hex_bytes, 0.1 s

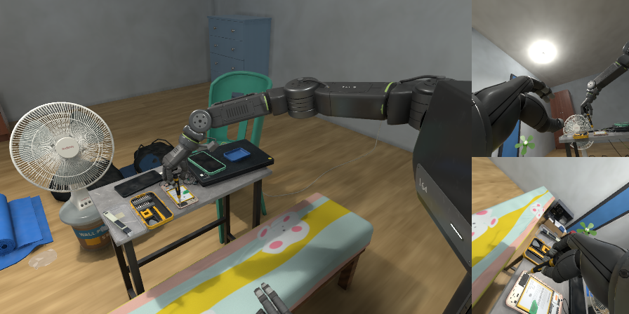R -179 503 717, -3 100 2, -84 -1 -54, 6, tips 12 30 104, 20 48 105, 5 49 105, -8 36 46, -19 35 42. L 58 492 327, -43 19 88, 43 90 2, 41, tips 12 -13 105, 20 -66 106, 5 -66 105, -8 -34 55, -18 -33 50. Camera 602, 0 50 87, 100 0 0

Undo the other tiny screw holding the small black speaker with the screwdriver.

8038067E67FB7FA7ADFFF8008008008008008008008008008008008008008008008008008008008008007E8800800800800800800800800800800800800800800800
